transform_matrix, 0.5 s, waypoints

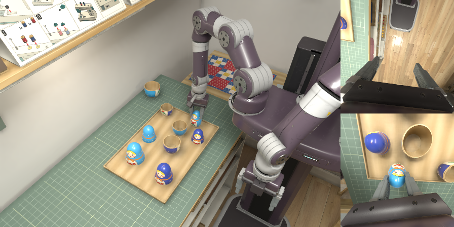R -68 -446 81, 0 0 -100, 23 -97 0, 41. L 348 -29 298, 0 0 -100, 0 100 0, 94. Base. Camera 862 0 1071, -60 -39 -69, -55 84 0
right matrix: 0.973 0.232 -0.001 -0.068 0.232 -0.973 0.002 -0.446 -0.001 -0.003 -1.000 0.081; gripper: 0.041
left matrix: -1.000 0.000 -0.001 0.348 0.000 1.000 0.002 -0.029 0.001 0.002 -1.000 0.298; gripper: 0.094
base: 0.000 0.000 0.000

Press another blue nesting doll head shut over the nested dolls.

right matrix: 0.973 0.232 0.000 -0.068 0.232 -0.973 0.003 -0.446 0.000 -0.003 -1.000 0.093; gripper: 0.031
left matrix: -1.000 0.000 -0.002 0.348 0.000 1.000 0.002 -0.029 0.002 0.002 -1.000 0.299
